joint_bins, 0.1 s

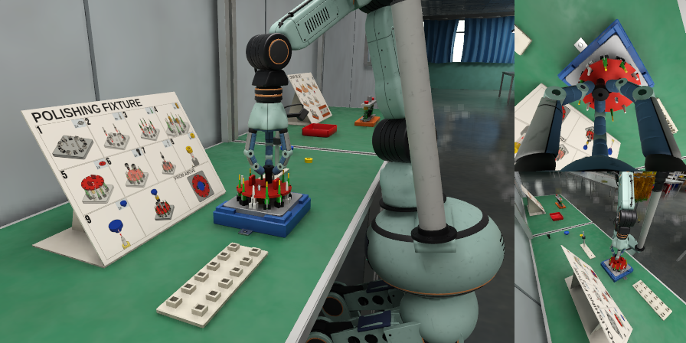R joints -50 -4 118 -12 59 -53, 241 261 110, 0 -1 -100, -33 94 -1, 20, tips 0 -18 146, 17 8 146, -16 8 146. Torso joints 102. Base. Camera -66 1028 347, 38 -88 -29, -92 -40 0

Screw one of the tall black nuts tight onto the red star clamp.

128 128 127 129 129 168 9 128 128 128 128 128 128 128 128 128 128 128 128 128
